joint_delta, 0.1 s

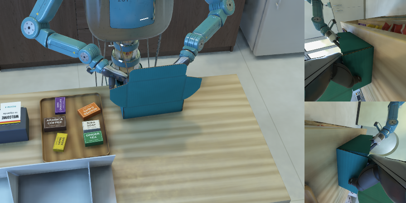R joints 13 39 -42 117 21 -30 -56, 460 -110 853, 84 0 -54, 0 100 0, 3, tips 16 35 124, 22 53 125, 3 53 125. L joints 12 41 -40 117 25 -28 -59, 463 127 853, 84 0 -54, 0 100 0, 3, tips 15 -38 124, 20 -55 125, 4 -56 125. Torso joints 324. Base. Camera 1735 -355 2222, -66 19 -73, 23 97 5

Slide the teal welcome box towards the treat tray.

R500499500499499499501498t501499500i499501500m501501500 L499498501499499498501497t500500500i500500500m500500500 B500500500
